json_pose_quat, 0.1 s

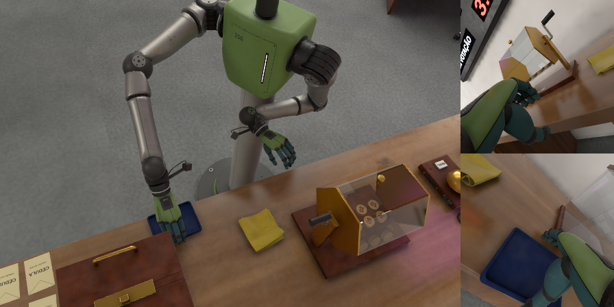R 635 87 19, 3 4 -100, 48 87 5, 96, tips 15 -26 114, 21 121 115, 4 122 116, -13 122 112, -28 118 92. L 223 257 45, 12 63 -76, -16 -75 -64, 54, tips 15 -12 124, 21 -81 125, 4 -81 125, -13 -82 122, -28 -84 110. Camera 928 447 1094, -49 -29 -82, -59 81 6
{"right": {"position": [0.635, 0.087, 0.019], "rotation": [0.012, 0.250, 0.968, 0.023], "gripper": 0.096, "thumb": [0.015, -0.026, 0.114], "index": [0.021, 0.121, 0.115], "middle": [0.004, 0.122, 0.116], "ring": [-0.013, 0.122, 0.112], "little": [-0.028, 0.118, 0.092]}, "left": {"position": [0.223, 0.257, 0.045], "rotation": [0.342, -0.934, 0.099, -0.029], "gripper": 0.054, "thumb": [0.015, -0.012, 0.124], "index": [0.021, -0.081, 0.125], "middle": [0.004, -0.081, 0.125], "ring": [-0.013, -0.082, 0.122], "little": [-0.028, -0.084, 0.110]}}

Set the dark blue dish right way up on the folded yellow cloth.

{"right": {"position": [0.635, 0.088, 0.012], "thumb": [0.015, -0.027, 0.114], "index": [0.022, 0.121, 0.115]}, "left": {"middle": [0.004, -0.082, 0.125]}}
